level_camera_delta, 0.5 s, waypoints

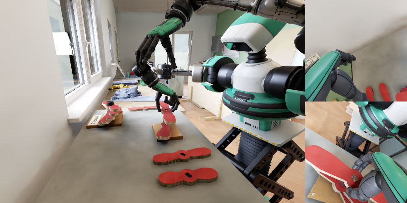R 60 238 661, 2 100 0, 100 -2 5, 45, tips 15 15 125, 24 74 125, 6 75 125, -10 43 56, -22 42 51. L 15 30 477, 0 100 0, 92 0 39, 96, tips 15 12 123, 21 -106 124, 4 -106 125, -13 -107 122, -28 -104 102. Base. Camera 362, -1 29 96, 100 2 0

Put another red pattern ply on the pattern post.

R500522500499500501486t501520496i499490498m500488497r500500500l501499500 L500500500
